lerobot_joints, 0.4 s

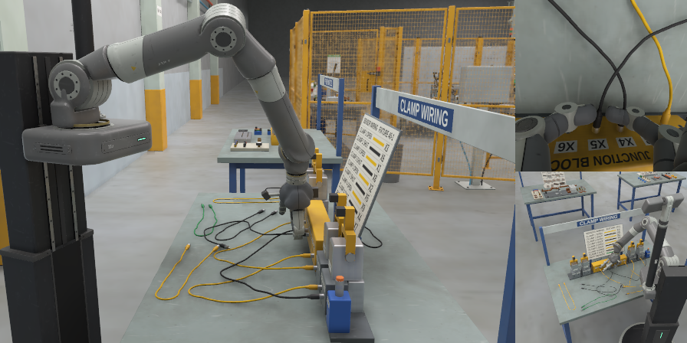R joints -12 66 29 94 -44 30 -66, 517 364 903, -5 19 -98, -43 88 19, 11, tips 0 -18 158, 30 122 159, 0 16 160, -30 120 161. Torso joints 970. Base. Camera 933 -948 1409, -37 90 -22, 92 38 0
{"j1.pos": -11.7, "j2.pos": 65.7, "j3.pos": 29.0, "j4.pos": 93.6, "j5.pos": -44.0, "j6.pos": 30.3, "j7.pos": -66.1, "grip.pos": 7, "thumb_x.pos": 0.0, "thumb_y.pos": -18.1, "thumb_z.pos": 157.9, "index_x.pos": 30.3, "index_y.pos": 122.2, "index_z.pos": 159.3, "middle_x.pos": 0.0, "middle_y.pos": 15.9, "middle_z.pos": 159.9, "ring_x.pos": -30.3, "ring_y.pos": 120.2, "ring_z.pos": 160.8, "t1.pos": 969.5, "forward.pos": 0.0, "left.pos": 0.0, "turn_left.pos": 0.0}

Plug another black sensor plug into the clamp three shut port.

{"j1.pos": -11.5, "j2.pos": 59.8, "j3.pos": 29.0, "j4.pos": 101.5, "j5.pos": -44.9, "j6.pos": 28.7, "j7.pos": -65.4, "grip.pos": 12, "thumb_x.pos": 0.0, "thumb_y.pos": -22.9, "thumb_z.pos": 157.6, "index_x.pos": 30.3, "index_y.pos": 125.0, "index_z.pos": 156.9, "middle_x.pos": 0.0, "middle_y.pos": 20.6, "middle_z.pos": 159.8, "ring_x.pos": -30.3, "ring_y.pos": 125.0, "ring_z.pos": 156.4, "t1.pos": 969.4, "forward.pos": 0.1, "left.pos": 0.0, "turn_left.pos": 0.0}
